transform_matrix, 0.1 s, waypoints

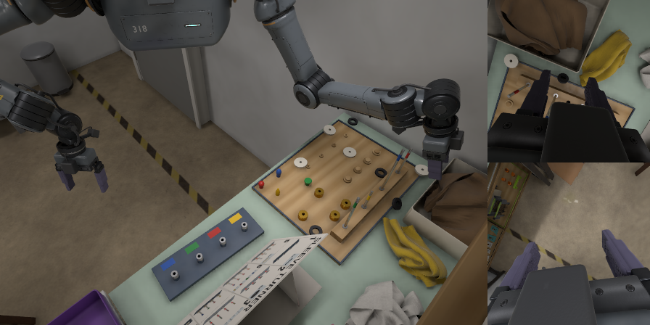R 303 -301 893, 25 -4 -97, -18 -98 0, 94. L 422 663 998, 19 32 -93, 76 -65 -7, 53. Base. Camera 874 127 1632, -63 4 -77, 9 100 -2
right matrix: 0.952 -0.175 0.251 0.303 -0.169 -0.985 -0.045 -0.301 0.255 0.000 -0.967 0.893; gripper: 0.094
left matrix: 0.622 0.759 0.192 0.422 0.690 -0.648 0.324 0.663 0.370 -0.069 -0.926 0.998; gripper: 0.053
base: 0.000 0.000 0.000

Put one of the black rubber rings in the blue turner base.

right matrix: 0.956 -0.165 0.242 0.303 -0.161 -0.986 -0.038 -0.301 0.245 -0.002 -0.969 0.893
left matrix: 0.661 0.747 0.067 0.419 0.718 -0.657 0.230 0.660 0.216 -0.104 -0.971 0.949
base: 0.000 0.000 0.001
